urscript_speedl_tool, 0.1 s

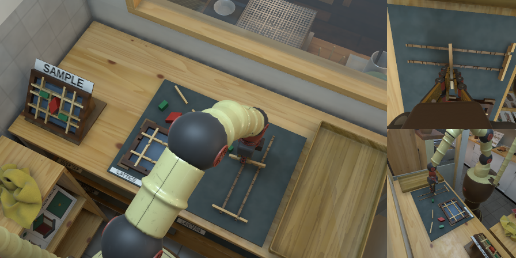R 152 1265 527, 0 100 2, -32 2 -95, 7. Camera 1352, -1 89 45, 100 2 0

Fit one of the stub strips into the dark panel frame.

speedl(in_tool([-0.265, 0.004, -0.034, 0.08, -0.03, -1.43]), a=5)
rq_move(255)
